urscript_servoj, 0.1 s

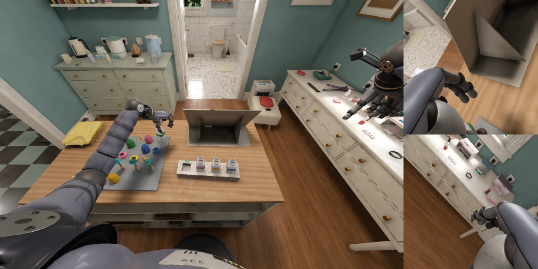R joints 103 56 -92 83 59 -100 85, 604 -453 405, 0 0 -100, 43 -90 0, 96, tips 15 -12 123, 21 106 124, 4 106 125, -13 107 122, -28 104 102. L joints 31 36 -12 87 51 -76 -16, 605 321 174, -1 0 -100, -90 44 0, 46, tips 15 -16 124, 24 -77 125, 6 -77 125, -10 -40 66, -21 -39 60. Torso joints 845. Base. Camera 128 16 705, 66 14 -74, 20 -98 0
servoj([1.8056, 0.9727, -1.5984, 1.4440, 1.0225, -1.7429, 1.4885]) # right
rq_move(0) # right
set_thumb([0.015, -0.012, 0.123]) # right
set_index([0.021, 0.106, 0.124]) # right
set_middle([0.004, 0.106, 0.125]) # right
set_ring([-0.013, 0.107, 0.122]) # right
set_little([-0.028, 0.104, 0.102]) # right
servoj([0.5377, 0.6224, -0.2169, 1.5201, 0.8828, -1.3203, -0.2875]) # left
rq_move(132) # left
set_thumb([0.015, -0.016, 0.124]) # left
set_index([0.024, -0.077, 0.125]) # left
set_middle([0.006, -0.077, 0.125]) # left
set_ring([-0.010, -0.040, 0.066]) # left
set_little([-0.021, -0.039, 0.060]) # left
set_torso([0.845])
set_base([0.000, 0.000, 0.0000])

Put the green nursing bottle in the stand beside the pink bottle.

servoj([0.5909, 0.6287, -0.2026, 1.3581, 0.8845, -1.2587, -0.3512]) # left
set_base([0.000, 0.000, 0.0001])
